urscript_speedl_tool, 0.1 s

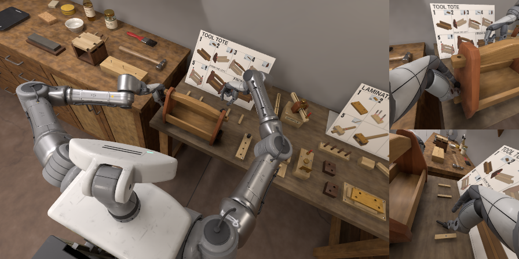R 250 865 746, -20 97 -17, -64 0 77, 14, tips 15 29 134, 17 71 135, 6 48 80, -11 43 72. L -56 872 711, 50 83 -25, -44 0 -90, 3, tips 16 -37 134, 17 -65 135, 7 -48 68, -11 -46 60. Base. Camera 1815, 9 84 54, 99 -10 0

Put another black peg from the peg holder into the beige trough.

speedl(in_tool([0.000, 0.000, 0.000, 0.00, 0.00, 0.00]), a=5) # right
rq_move(221) # right
set_thumb([0.000, 0.000, 0.000]) # right
set_index([0.000, 0.000, 0.000]) # right
set_middle([0.000, 0.000, 0.000]) # right
set_ring([0.000, 0.000, 0.000]) # right
speedl(in_tool([-0.006, 0.002, 0.009, 0.00, 0.00, 0.00]), a=5) # left
rq_move(255) # left
set_thumb([0.000, 0.000, 0.000]) # left
set_index([0.000, 0.000, 0.000]) # left
set_middle([0.000, 0.000, 0.000]) # left
set_ring([0.000, 0.000, 0.000]) # left
set_base([0.000, 0.000, 0.00])
